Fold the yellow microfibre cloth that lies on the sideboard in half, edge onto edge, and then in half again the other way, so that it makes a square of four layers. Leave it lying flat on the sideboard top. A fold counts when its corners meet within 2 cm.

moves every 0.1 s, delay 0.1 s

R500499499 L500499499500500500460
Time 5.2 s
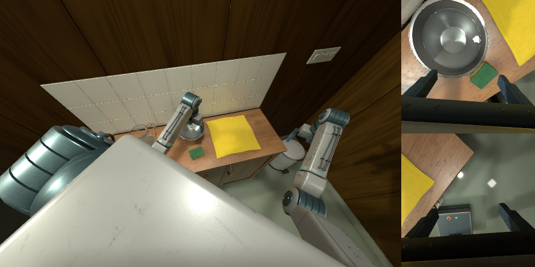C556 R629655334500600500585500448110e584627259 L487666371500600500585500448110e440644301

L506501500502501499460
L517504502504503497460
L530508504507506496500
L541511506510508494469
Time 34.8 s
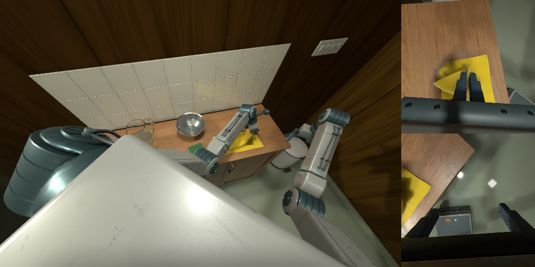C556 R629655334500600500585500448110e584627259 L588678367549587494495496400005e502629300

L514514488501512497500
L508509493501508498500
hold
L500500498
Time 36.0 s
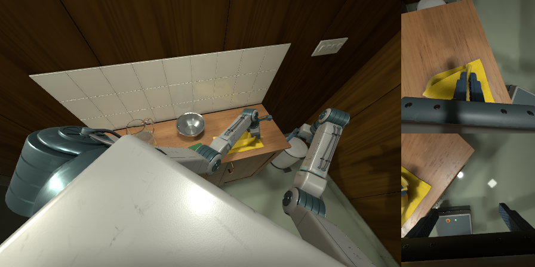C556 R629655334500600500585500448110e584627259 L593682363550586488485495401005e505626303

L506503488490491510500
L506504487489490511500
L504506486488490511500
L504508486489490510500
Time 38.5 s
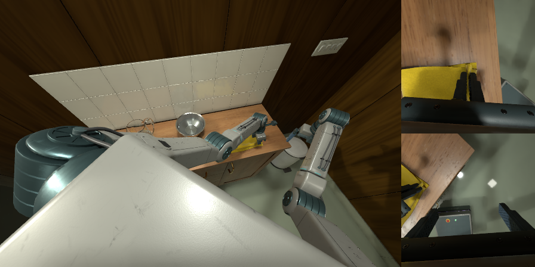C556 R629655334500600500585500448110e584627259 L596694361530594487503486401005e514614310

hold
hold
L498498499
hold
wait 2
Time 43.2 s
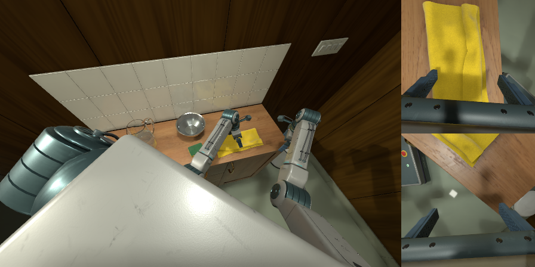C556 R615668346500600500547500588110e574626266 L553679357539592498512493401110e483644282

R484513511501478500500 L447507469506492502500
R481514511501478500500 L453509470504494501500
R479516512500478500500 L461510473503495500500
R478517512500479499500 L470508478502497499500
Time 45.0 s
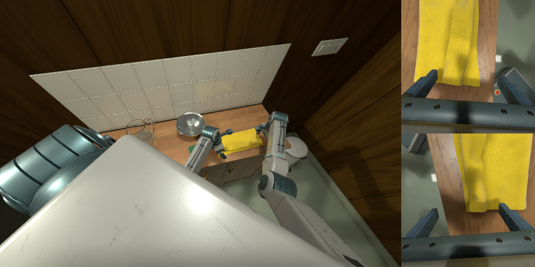C556 R597684358500600500478500598110e564622273 L532684343538592509522500402110e467650261

L501499499
hold
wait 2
R499508500500500500493 L500508502
R499517501 L501517504
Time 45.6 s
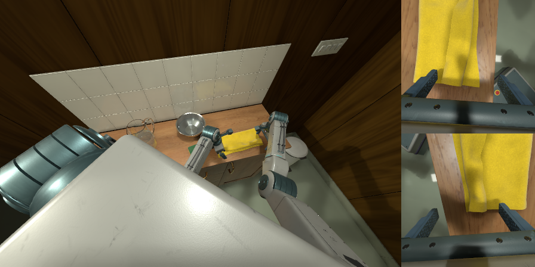C556 R597684358500600500478500598110e564622273 L532684343538592509522500402110e467650261

R498523501 L501523506
R498523502 L502522506
R498518501500500500500 L501517503
R499512500500500500493 L500511500500500500493
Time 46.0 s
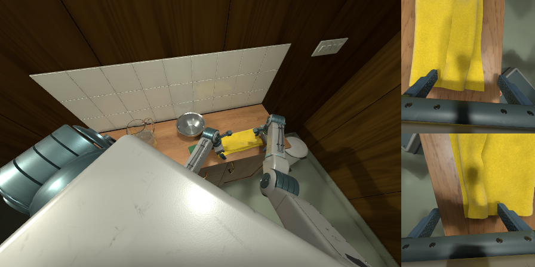C556 R596693359500600500478500598103e566620275 L533692346538592508522500402110e465650263

R500505498 L500504496
R500501496500500500493 L501501492
R500499496 L502499490500500500493
R500499496500500500493 L502499490
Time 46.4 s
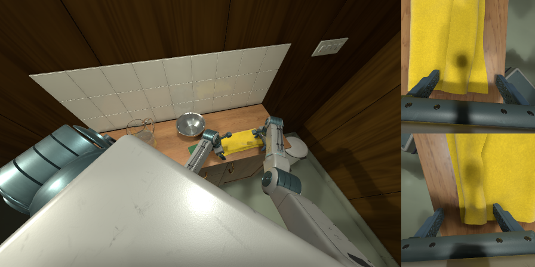C556 R596695359500600500478500598089e567619275 L533694345538592508522500402103e465650262

R500499497 L501499493500500500493
R500499498500500500493
L500499499500500500493
R500498499500500500493
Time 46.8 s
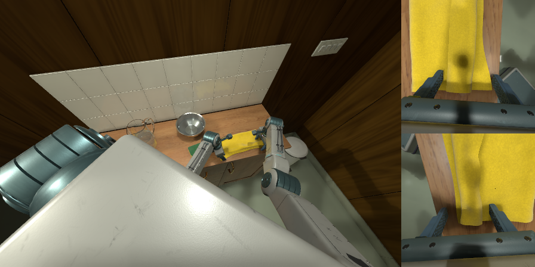C556 R596695358500600500478500598075e566620275 L533694343538592508522500402082e466650260

L500499499500500500493
R500499498500500500493
R499499498 L500498499500500500493
R499499498500500500493
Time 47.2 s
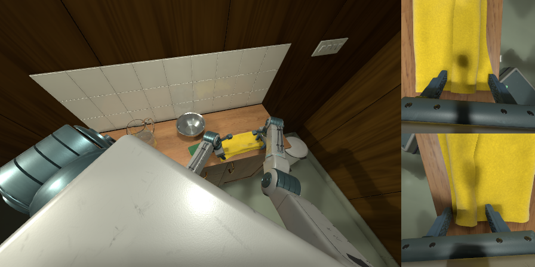C556 R596695358500600500478500598061e566620275 L533694342538592508522500402075e466650260

L500499499500500500493
R500499499500500500493
L500499499500500500493
R500498499500500500493
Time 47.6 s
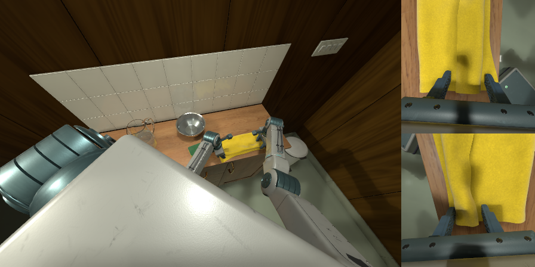C556 R596695358500600500478500598047e566620275 L533694342538592508522500402054e466650260

L500499499500500500493
R500498499500500500493
L500499499500500500493
R499499499500500500493
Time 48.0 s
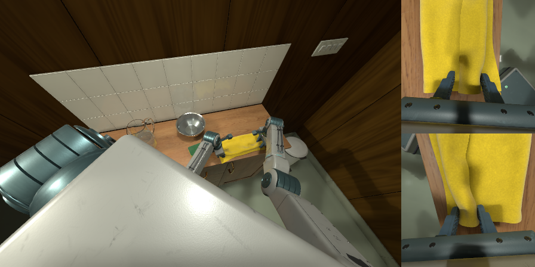C556 R596695358500600500478500598034e566620275 L533694342538592508522500402040e466650260

L499499499500500500493
R499499499500500500493
L499499499500500500493
R500498499500500500493
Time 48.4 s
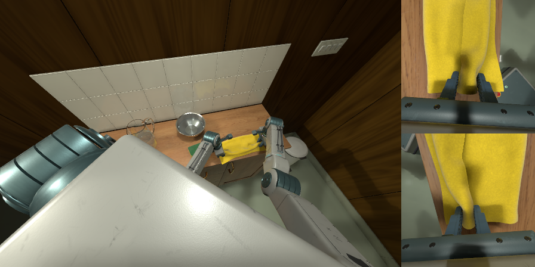C556 R596695358500600500478500598020e566620275 L533694342538592508522500402026e466650260

L500499500500500500493
R500498499501500500495
L500499499500500500493
R500499498500500500496
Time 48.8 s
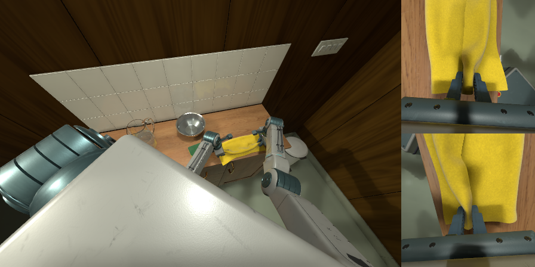C556 R596695358500600500478500598013e566620275 L533694343538592508522500402019e466650260

L500498499500500500495
R500499499500500500497
L500499499500500500496
hold
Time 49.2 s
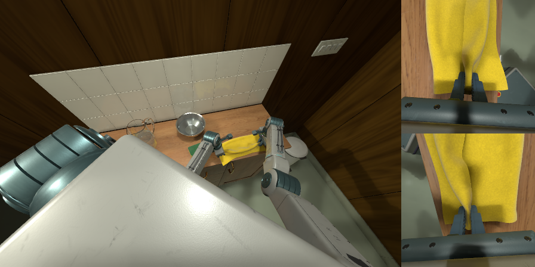C556 R596695358500600500478500598009e566620274 L533694343538592508522500402011e466650260

hold
R499489501501500500497 L499489501
R499479503502500500504 L498479504
R498467506504500500500 L498468507
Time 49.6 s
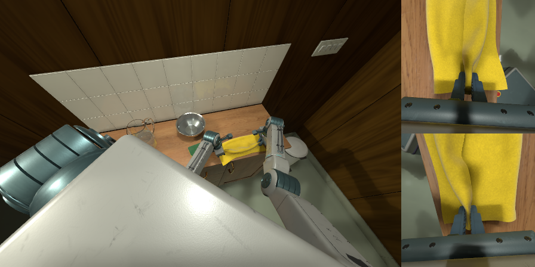C556 R596692359500600501478499598008e566621274 L533691343538592508522500402010e466650261

R497460509504500501500 L497463509
R496456514506500501500 L496460513
R496456519507500502500 L495459517
R496458523508500502500 L494458521
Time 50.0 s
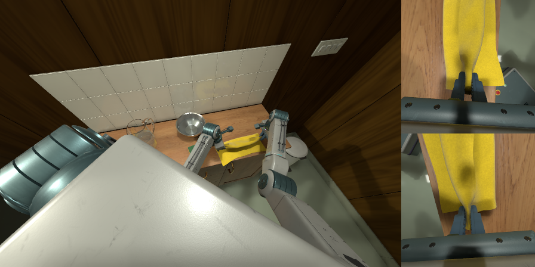C556 R595680363499600507478493597009e564621274 L532680347538592508522500402010e467650264

R495460525509500502500 L493459524
R494463529510500502500 L492463528
R493467532512500503500 L492468531
R493474535513500503500 L491473534
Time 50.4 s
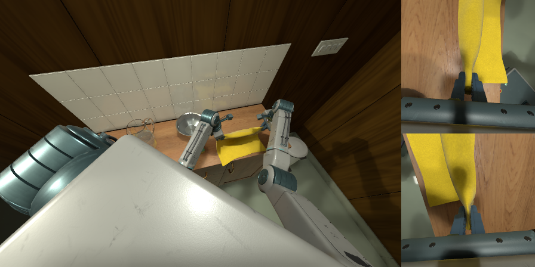C556 R594667372496598517479482596008e563618277 L530667356538592508522500402010e467649276

R493479536514500503500 L491478535
R494484533513500503500 L492484531
R495487527511500502500 L494488525
R497491516507500501500 L496492514
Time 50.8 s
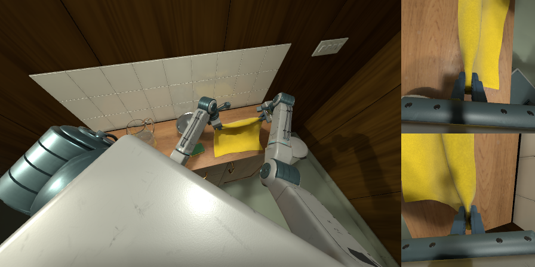C556 R591660384493594532480467592008e564613281 L527660367538592508521500402010e463647291

L498495505
L499497500
hold
hold
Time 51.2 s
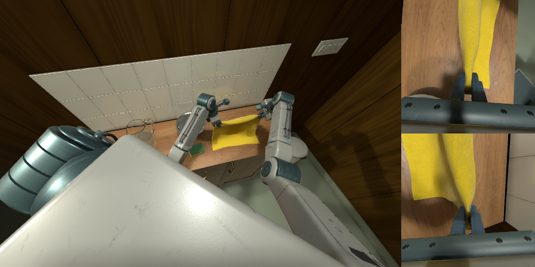C556 R591658388492593536480463591008e565612282 L526658370538592508522500402010e462646296

hold
hold
R501498499
R502498499
hold
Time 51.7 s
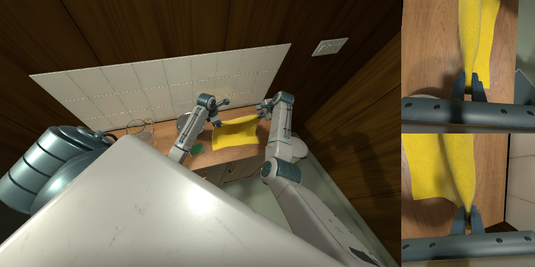C556 R591658388492593536480463591008e565612282 L526658370538592508522500402010e462646296

R501499498
hold
hold
hold
hold
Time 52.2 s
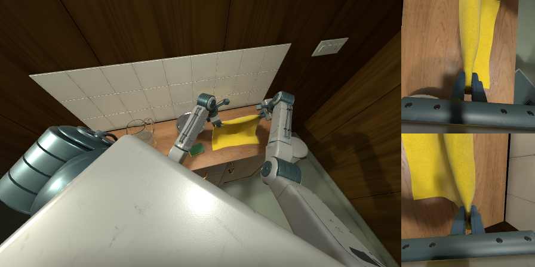C556 R591659388492593536480463591008e565612282 L526658370538592508521500402010e462646296

R499503503503500500500 L497506504501499502500
R497509507505499500500 L495514510502498505500
R494515511508499499500 L492524518504497509500
R493518514509499499500 L491529522504497511500
R493520515510500499500 L490532524505497512500
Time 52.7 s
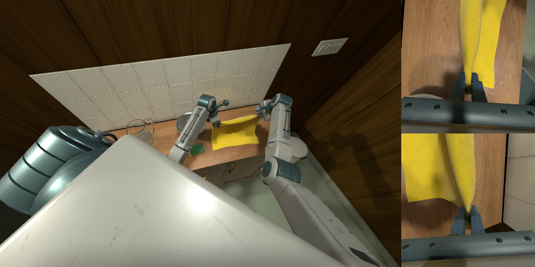C556 R590662390492591540479459589008e565612282 L525663374533594511523503403010e463645297

R493520516511500499500 L490532524504497511500
R493520515511501499500 L491531524504498510500
R494519514511502499500 L491529523504498509500
R495516512509502499500 L492525520503499507500
